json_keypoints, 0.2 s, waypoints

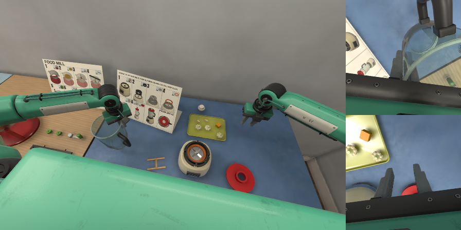R 563 -288 981, 0 0 -100, -4 -100 0, 36. L 421 334 983, -3 3 -100, -69 72 4, 4. Base. Head 12 54. Camera 127 16 1569, 57 12 -82, 20 -98 0
{"right": {"points": [563.6, -288.1, 1101.4, 564.6, -260.0, 981.4, 562.1, -316.1, 981.4]}, "left": {"points": [424.7, 330.0, 1102.7, 412.5, 342.2, 983.4, 429.1, 324.9, 982.3]}, "base": [0.0, 0.0, 0.000], "head": [0.201, 0.951]}

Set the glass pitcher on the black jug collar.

{"right": {"points": [563.6, -288.4, 1101.1, 564.7, -260.2, 981.2, 562.2, -316.3, 981.1]}, "left": {"points": [426.2, 328.5, 1105.0, 413.5, 340.4, 985.8, 427.3, 326.0, 984.6]}, "base": [0.0, 0.1, 0.000], "head": [0.204, 0.950]}
